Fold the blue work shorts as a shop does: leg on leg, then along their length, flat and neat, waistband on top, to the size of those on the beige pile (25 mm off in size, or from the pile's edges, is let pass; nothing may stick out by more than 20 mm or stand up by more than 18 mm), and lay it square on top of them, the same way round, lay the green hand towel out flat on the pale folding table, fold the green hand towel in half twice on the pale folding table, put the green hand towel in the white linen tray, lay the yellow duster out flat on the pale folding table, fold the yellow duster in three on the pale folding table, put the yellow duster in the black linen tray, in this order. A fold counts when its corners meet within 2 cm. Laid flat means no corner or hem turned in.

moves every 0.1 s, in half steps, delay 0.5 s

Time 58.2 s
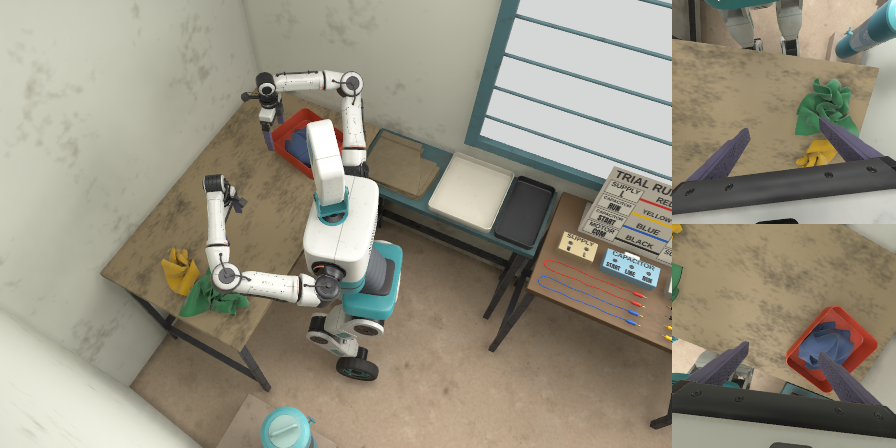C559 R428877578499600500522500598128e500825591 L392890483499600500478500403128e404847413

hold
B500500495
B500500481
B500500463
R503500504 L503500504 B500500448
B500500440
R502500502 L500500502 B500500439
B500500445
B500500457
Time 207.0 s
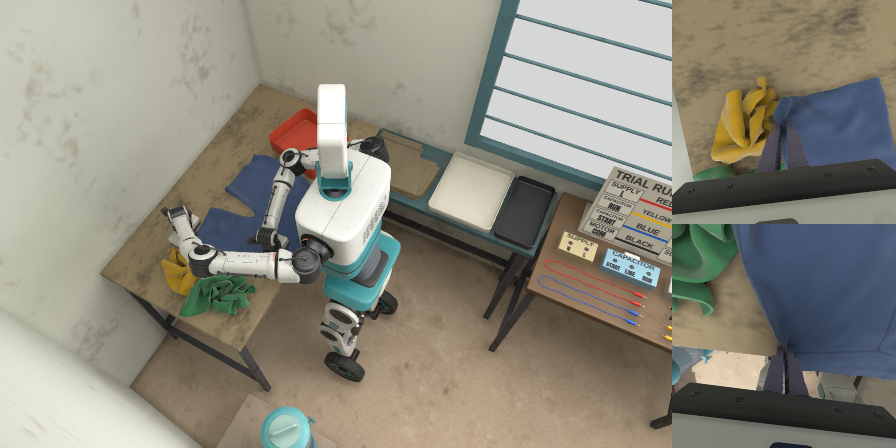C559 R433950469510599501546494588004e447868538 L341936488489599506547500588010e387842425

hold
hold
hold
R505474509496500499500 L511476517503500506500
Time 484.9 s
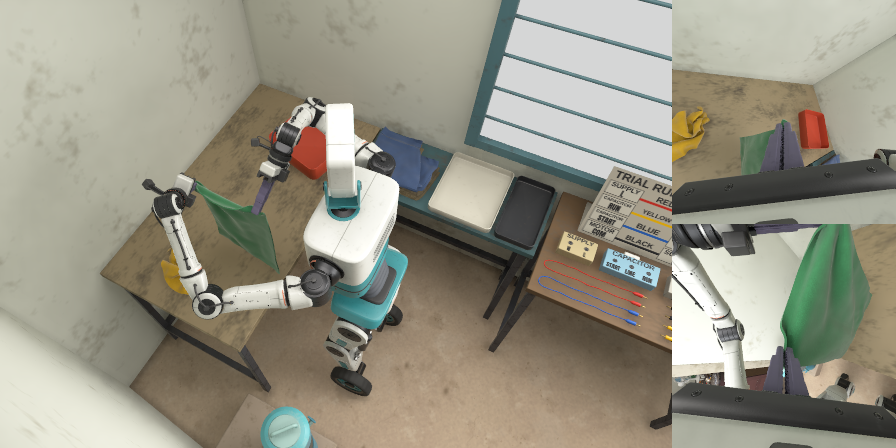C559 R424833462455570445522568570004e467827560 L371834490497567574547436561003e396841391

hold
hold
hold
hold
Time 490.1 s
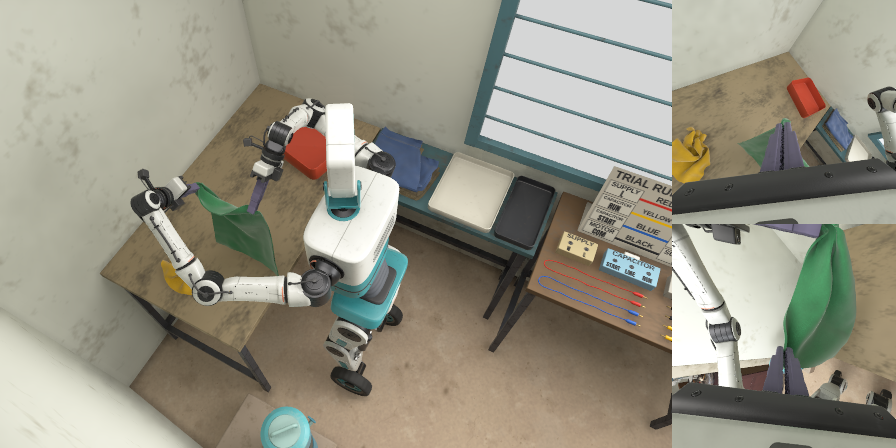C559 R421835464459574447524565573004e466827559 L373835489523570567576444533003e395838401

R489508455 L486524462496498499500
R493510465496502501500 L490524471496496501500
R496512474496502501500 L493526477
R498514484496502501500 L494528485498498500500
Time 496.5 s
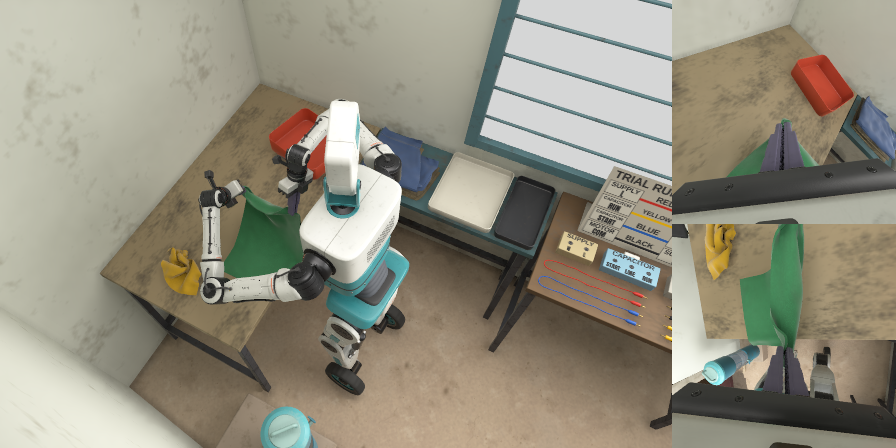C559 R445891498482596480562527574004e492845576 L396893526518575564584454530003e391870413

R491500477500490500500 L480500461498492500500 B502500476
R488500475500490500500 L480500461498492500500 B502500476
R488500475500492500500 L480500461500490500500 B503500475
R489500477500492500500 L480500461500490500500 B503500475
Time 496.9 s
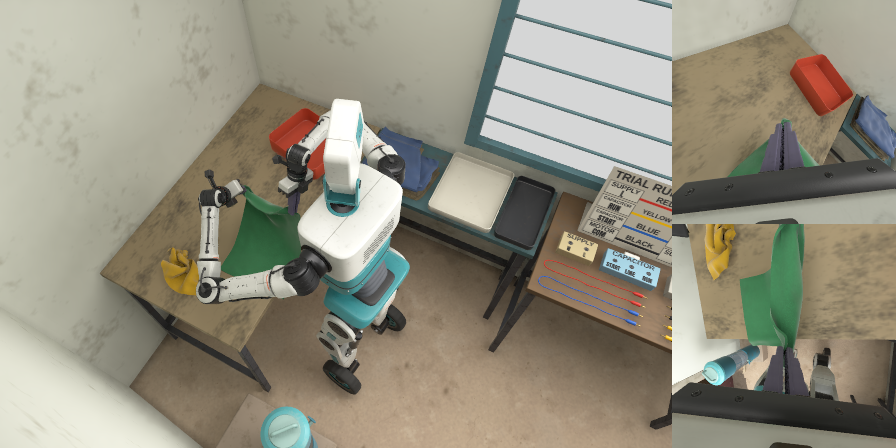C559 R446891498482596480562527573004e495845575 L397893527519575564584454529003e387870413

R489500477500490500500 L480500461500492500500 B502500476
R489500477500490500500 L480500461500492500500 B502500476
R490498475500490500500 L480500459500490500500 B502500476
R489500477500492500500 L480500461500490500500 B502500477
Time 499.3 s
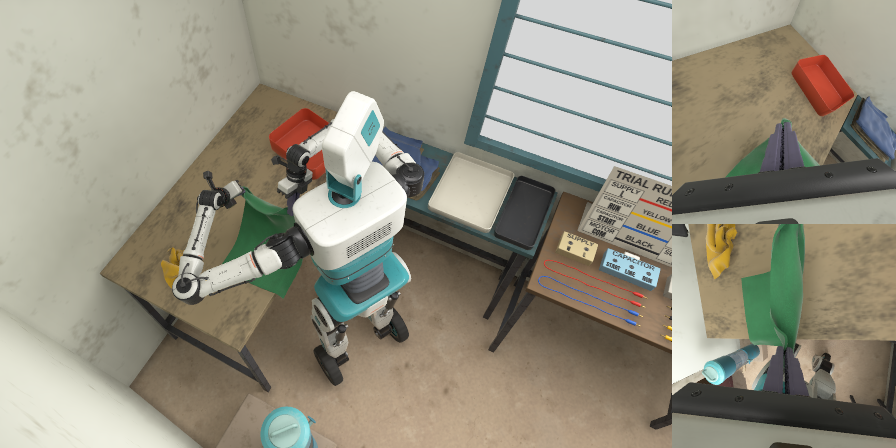C559 R445891497482596479561527574004e507843564 L395893525518575564583454530003e374855408

R498500498 L497500496
hold
hold
hold
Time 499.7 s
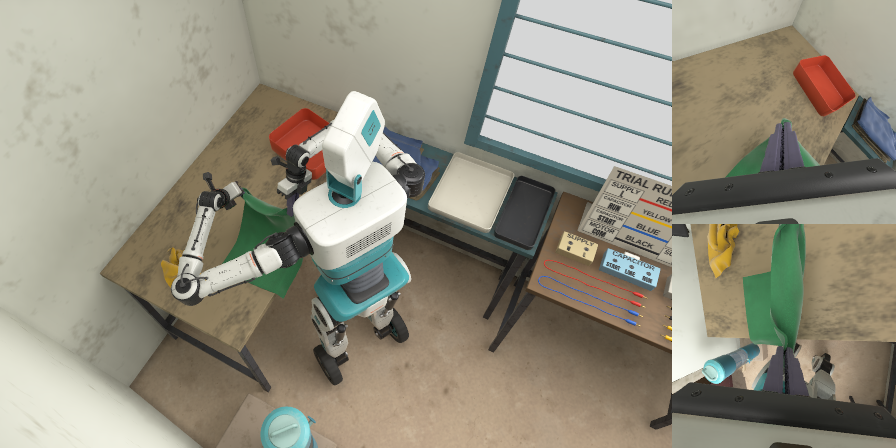C559 R444891497482596479560528575004e507844564 L395893524517575564583454531003e375853406

hold
hold
R510530529503508495500 L510524525495508505500
R523560557506516489500 L518550550491514507500
R527574571508520487500 L519560562489516508500
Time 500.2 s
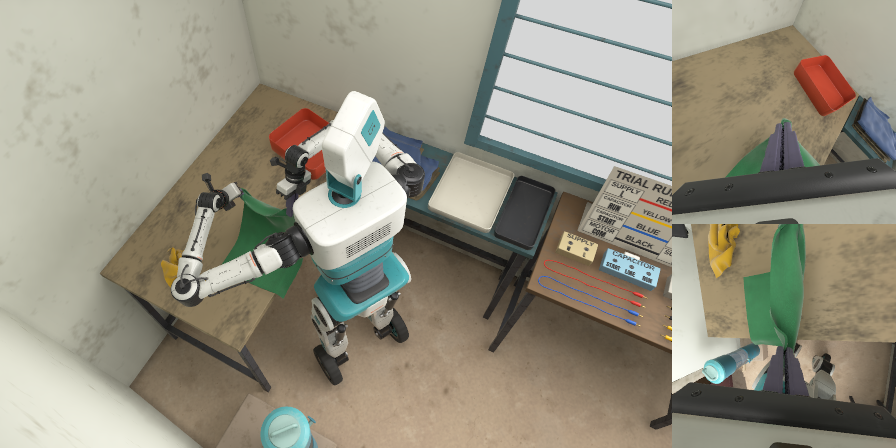C559 R444891496482596479560527575004e506843563 L394893523517575564583454531003e375852405

R526570567508520489500 L518558556487516510500
R527566561510520488500 L518552552487516510500
R527566561510520488500 L518550550489514510500
R525562561510520488500 L517550546489514510500
R527558557508520489500 L516548542489516510500
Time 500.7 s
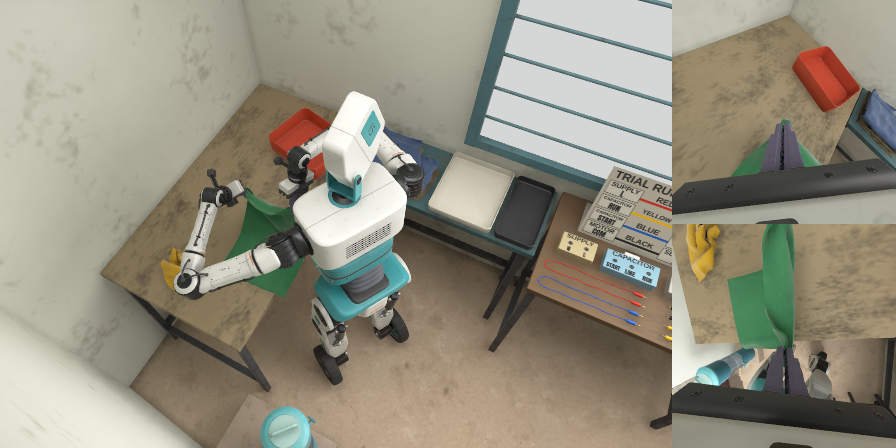C559 R448901506486598484569521570004e512848567 L397901532520579558587459526003e373864419

R524556551505518493500 L514544540487512506500
R520554550502518498500 L514544536484508502500
R519552548500516500500 L515542534482506503500
R519552544500516502500 L515540532482506503500
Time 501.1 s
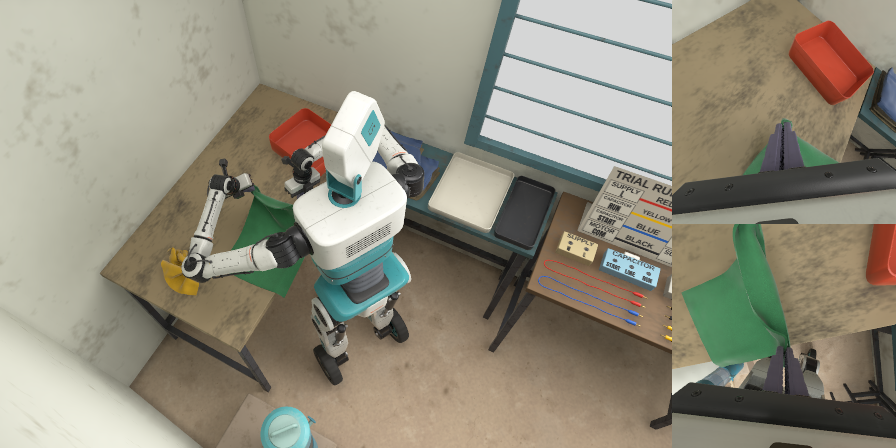C559 R454916520493599492580510560004e519853569 L401913542520585548592467519003e374872437

R518550542500516502500e542516508 L513538532482506503500
R518546542500516502500 L511534531482506503500
R518546540500516502500 L510532527482506503500
R515542536500516500500 L509530523484506502500
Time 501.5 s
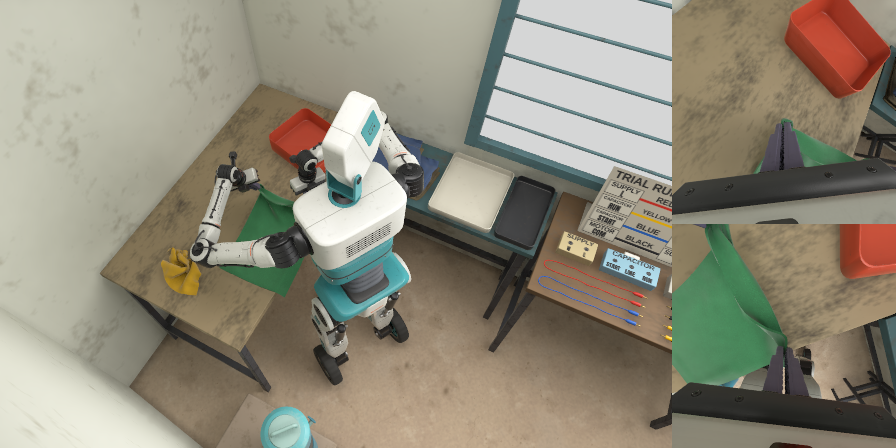C559 R458927531495600495587507549004e527858572 L405923551521591536595472516003e378875453

R509526523500510500500 L504518516
L501506504496500503500
hold
hold
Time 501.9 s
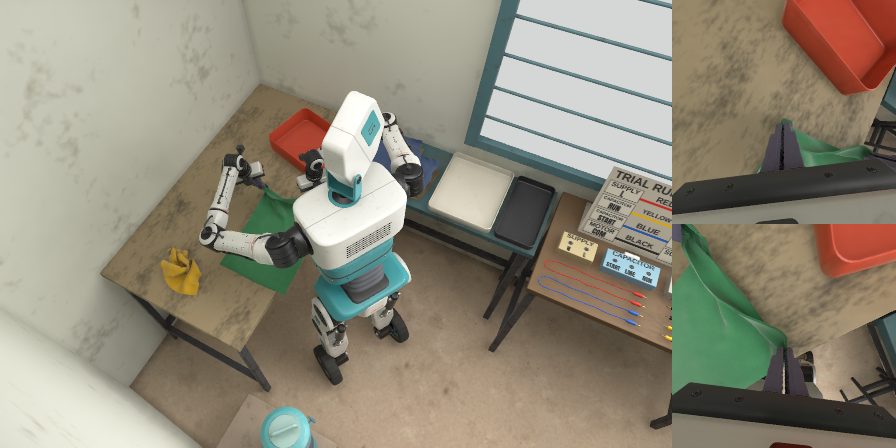C559 R463938540493600496592508538004e536862573 L407931557522595521596475515003e384875468

hold
hold
hold
R500500500500502500500
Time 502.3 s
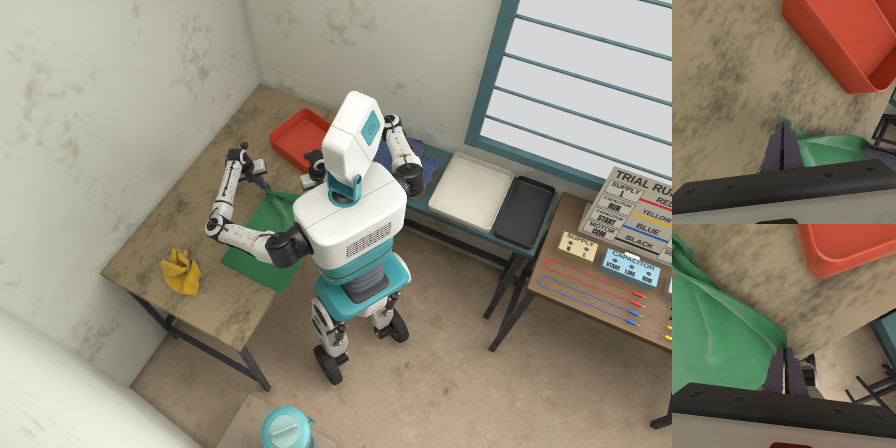C559 R464941542493600496594508534004e538864573 L408933559521596517596477515003e386875473

L500494502
L499480506498500502500
L499472508497500505540
L501482504497500505540
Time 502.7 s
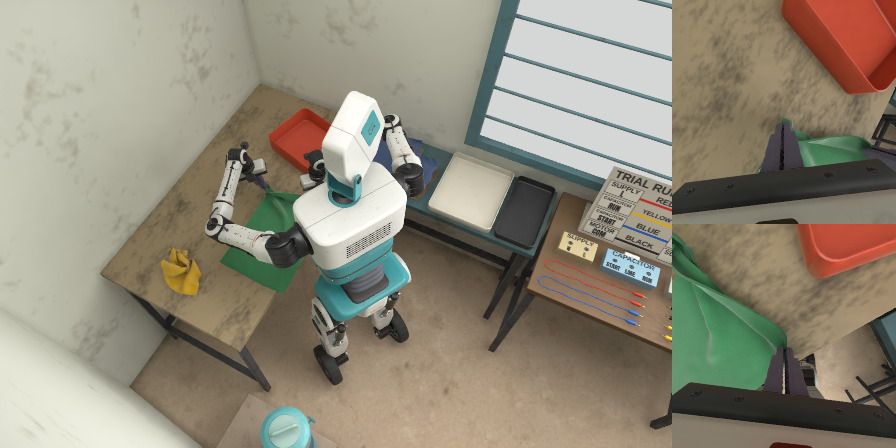C559 R464941542493600496594508534004e538863573 L408933559521596517596477515003e386875473

L500494502498500502540
L500500500498500500538
hold
hold
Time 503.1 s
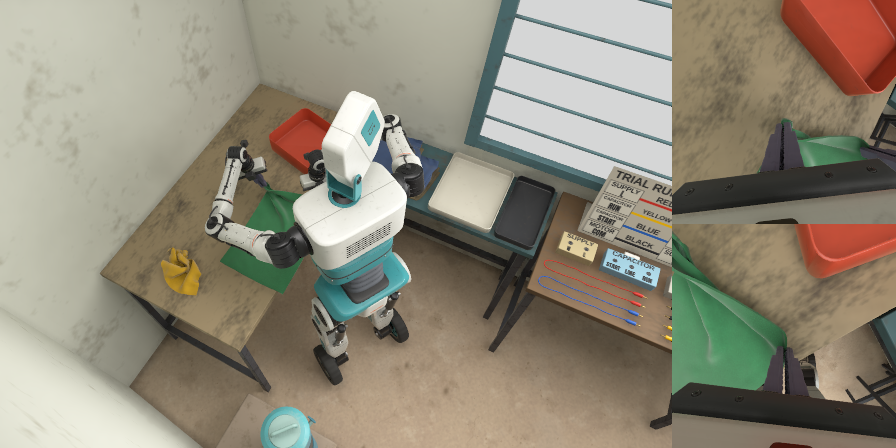C559 R464941543493600496594508534004e538864573 L408929560519597516596478515003e387873474

hold
hold
L500498500500496500500
L502492500498486502500
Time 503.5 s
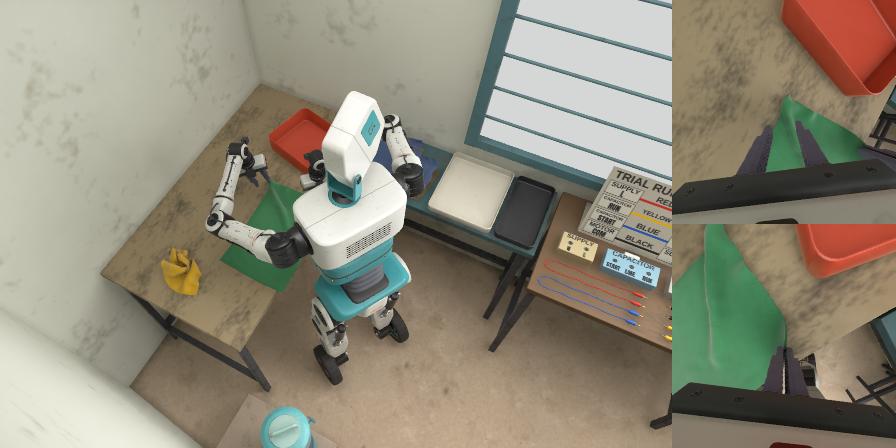C559 R464941543493600496594508534004e538864573 L408928560518597515597479515043e387872476

L504484499494478503500
L506474499494476503500
L506472501494474503500
L506474501494474503500
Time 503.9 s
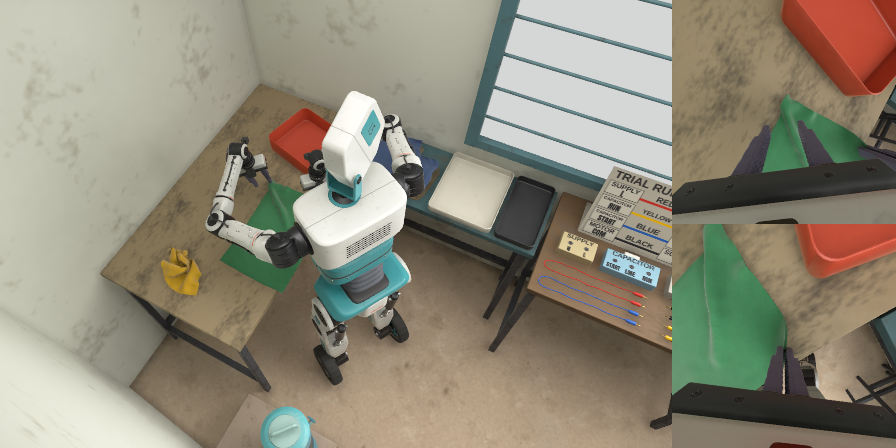C559 R464941543493600496594508534004e538864573 L408928560518597515596479516050e387872476

L508480501494474501500
L508488501496470499500
L506494501498466498500
L504496501498466498500
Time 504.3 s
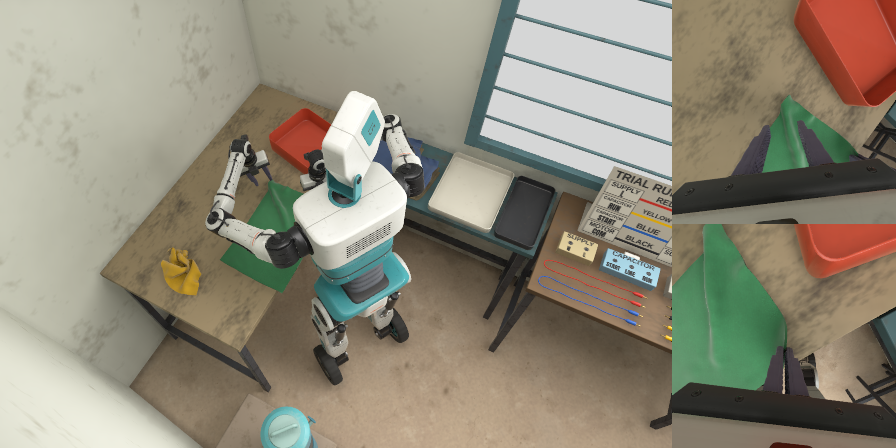C559 R464941543493600496594508534004e538864573 L409924560513598514592482534050e387870477

L504496501498466498500
L506498501498466498500
L506498501497466496500
L506496501497466496500
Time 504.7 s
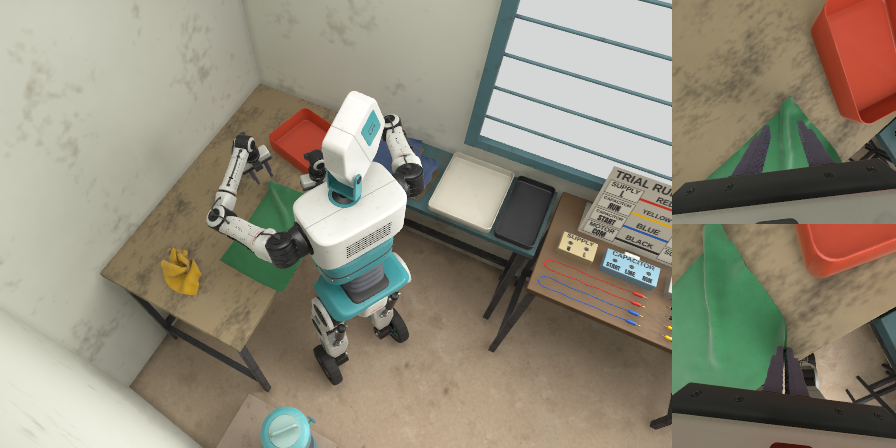C559 R464941543493600496594508534004e538864573 L411921560511599514582484555050e388870479

L507496503500466498500
L507498503500466498500
L504498501498466498500e501498504
L504498501498468498500
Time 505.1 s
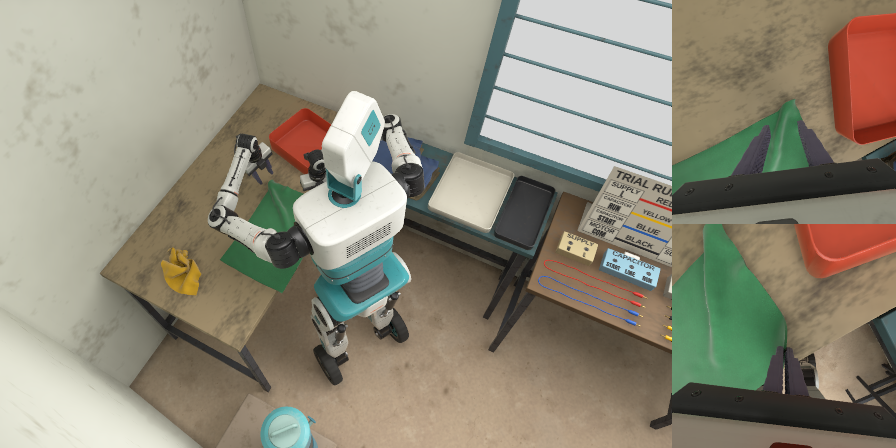C559 R464941543493600496594508534004e538864573 L412920560509599514565483574050e389871480

L502498502498468498500
L504498499498466498500
L504498499498466498500
L504500501499466496500
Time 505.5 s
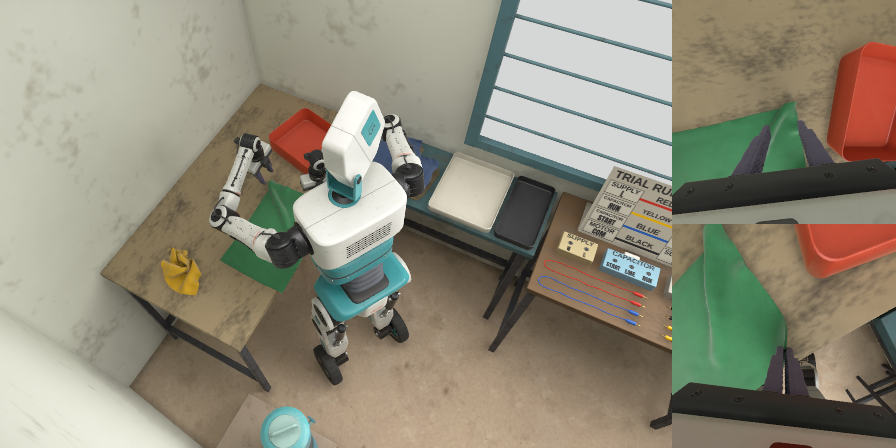C559 R464941542493600496594508534004e538864573 L413919561507599515543483589050e390871480

L504500501497466496500
L504500501498466498500
L505498503498466498500
L504500501498466498500
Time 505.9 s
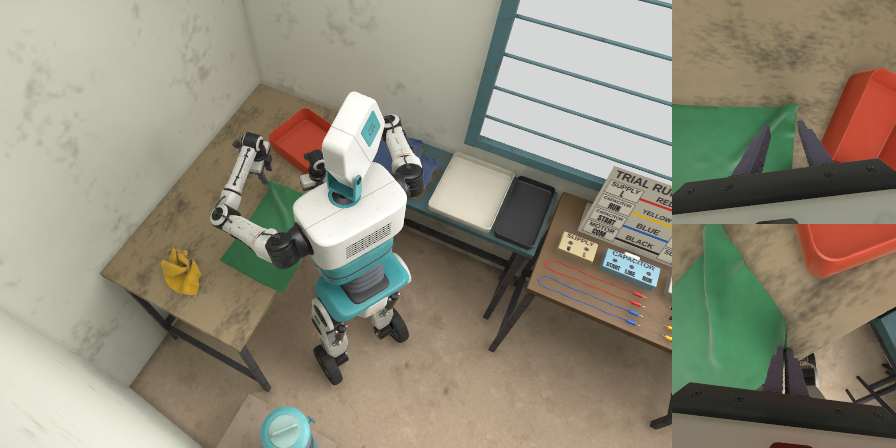C559 R464941543493600496594508534004e538864573 L414919561504599515519484597050e391872481

L502500502500472498500
L500500500500486500500
L500498500500496500500
hold
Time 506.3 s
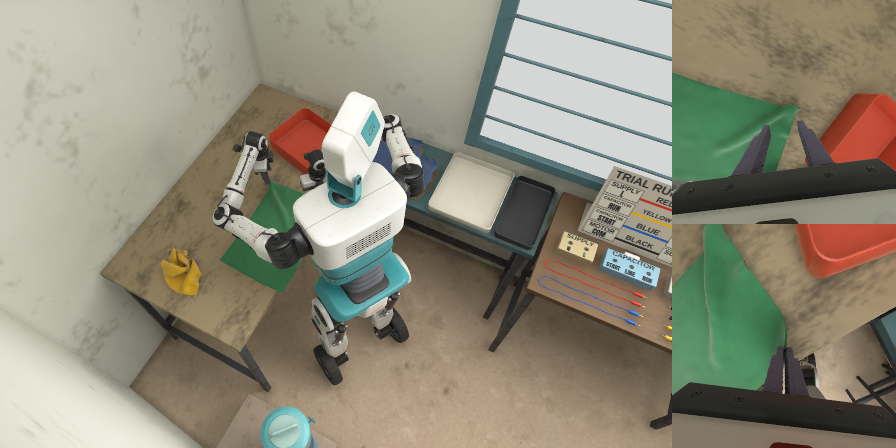C559 R464941543493600496594508534004e538864573 L415919562502599515493486599050e393873483

L500500500
L499512504498500500503
L499538518490496499500
L500560528486494498496
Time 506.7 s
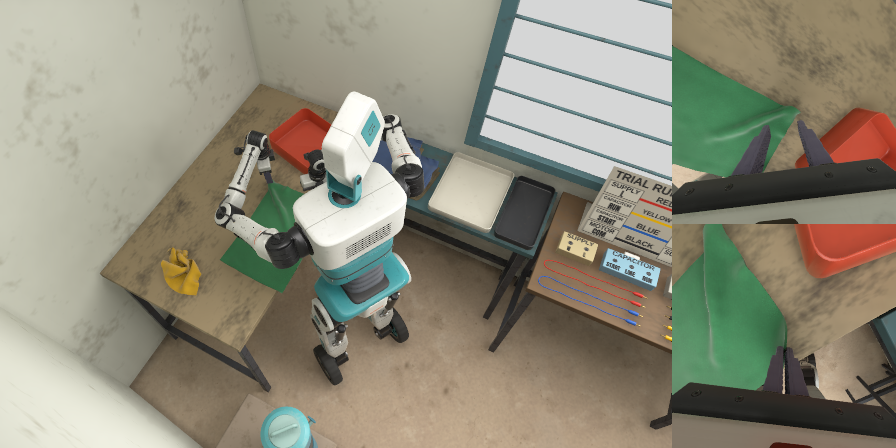C559 R464941542493600496594508534004e538864573 L415919562501599514480486597050e394873484

L501568532484492498500
L498568531484492498492
L498562531486494498500
L498556529488494500500
L499534518494496501500
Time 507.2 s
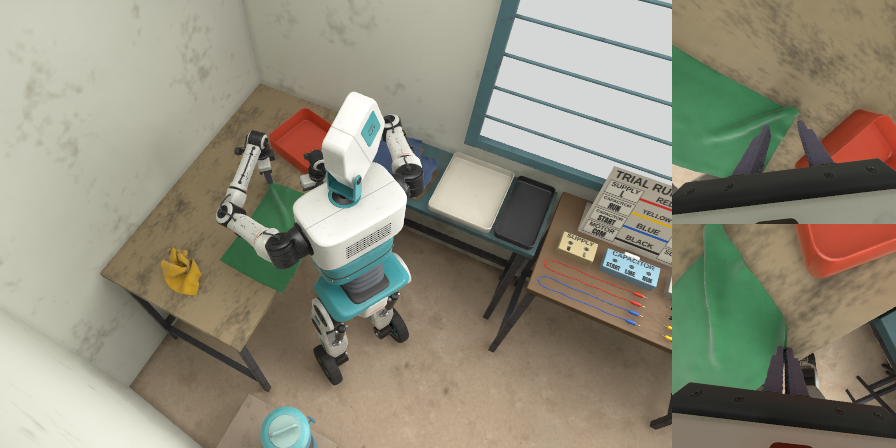C559 R464941542493600496594508534004e538864573 L415924564501600510478491597050e398873488

hold
hold
hold
hold
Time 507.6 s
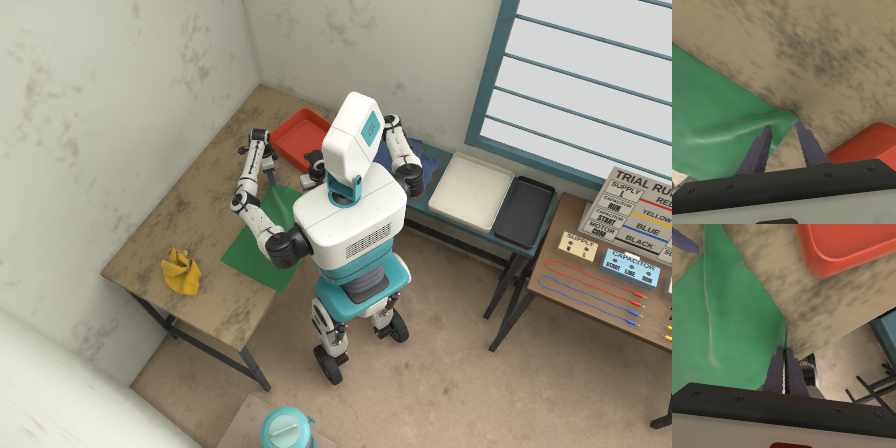C559 R464941543493600496594508534004e538864573 L415938571503600497473504596045e413870500

hold
hold
L499514504
L497524509
